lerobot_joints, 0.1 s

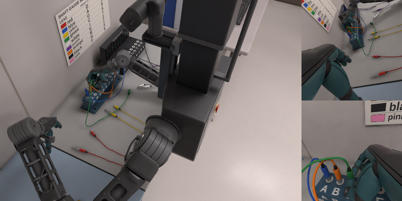R joints 9 13 -8 113 38 -71 30, 540 -108 98, 1 65 -76, 100 1 2, 2, tips 19 34 106, 19 57 108, 6 45 62, -10 43 56. L joints 26 60 -9 117 95 -89 -33, 445 286 226, 0 0 -100, -34 94 0, 96, tips 15 12 123, 21 -106 124, 4 -106 125, -13 -107 122. Torso joints 381. Base. Camera -126 666 1148, 26 -60 -76, -90 -43 3
{"right_j1.pos": 9.1, "right_j2.pos": 12.7, "right_j3.pos": -7.9, "right_j4.pos": 113.2, "right_j5.pos": 38.4, "right_j6.pos": -70.8, "right_j7.pos": 29.6, "right_grip.pos": 2, "right_thumb_x.pos": 19.5, "right_thumb_y.pos": 33.7, "right_thumb_z.pos": 106.1, "right_index_x.pos": 19.2, "right_index_y.pos": 56.8, "right_index_z.pos": 108.1, "right_middle_x.pos": 6.3, "right_middle_y.pos": 45.4, "right_middle_z.pos": 62.3, "right_ring_x.pos": -10.1, "right_ring_y.pos": 43.2, "right_ring_z.pos": 55.6, "left_j1.pos": 26.3, "left_j2.pos": 60.0, "left_j3.pos": -8.9, "left_j4.pos": 116.5, "left_j5.pos": 94.6, "left_j6.pos": -88.7, "left_j7.pos": -33.0, "left_grip.pos": 100, "left_thumb_x.pos": 15.0, "left_thumb_y.pos": 12.0, "left_thumb_z.pos": 123.1, "left_index_x.pos": 21.1, "left_index_y.pos": -105.7, "left_index_z.pos": 124.2, "left_middle_x.pos": 4.0, "left_middle_y.pos": -106.2, "left_middle_z.pos": 125.3, "left_ring_x.pos": -12.5, "left_ring_y.pos": -106.9, "left_ring_z.pos": 121.5, "t1.pos": 380.6, "forward.pos": 0.0, "left.pos": 0.0, "turn_left.pos": 0.0}

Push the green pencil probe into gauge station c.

{"right_j1.pos": 8.6, "right_j2.pos": 12.6, "right_j3.pos": -8.1, "right_j4.pos": 112.8, "right_j5.pos": 38.1, "right_j6.pos": -70.7, "right_j7.pos": 29.5, "right_grip.pos": 0, "right_thumb_x.pos": 19.5, "right_thumb_y.pos": 35.7, "right_thumb_z.pos": 105.1, "right_index_x.pos": 19.5, "right_index_y.pos": 54.8, "right_index_z.pos": 107.1, "right_middle_x.pos": 6.3, "right_middle_y.pos": 45.4, "right_middle_z.pos": 62.2, "right_ring_x.pos": -10.1, "right_ring_y.pos": 43.2, "right_ring_z.pos": 55.7, "left_j1.pos": 26.2, "left_j2.pos": 60.1, "left_j3.pos": -8.7, "left_j4.pos": 116.6, "left_j5.pos": 94.7, "left_j6.pos": -88.7, "left_j7.pos": -32.9, "left_grip.pos": 100, "left_thumb_x.pos": 15.0, "left_thumb_y.pos": 12.0, "left_thumb_z.pos": 123.1, "left_index_x.pos": 21.1, "left_index_y.pos": -105.6, "left_index_z.pos": 124.2, "left_middle_x.pos": 4.0, "left_middle_y.pos": -106.2, "left_middle_z.pos": 125.3, "left_ring_x.pos": -12.6, "left_ring_y.pos": -106.9, "left_ring_z.pos": 121.5, "t1.pos": 380.1, "forward.pos": 0.0, "left.pos": 0.0, "turn_left.pos": 0.0}
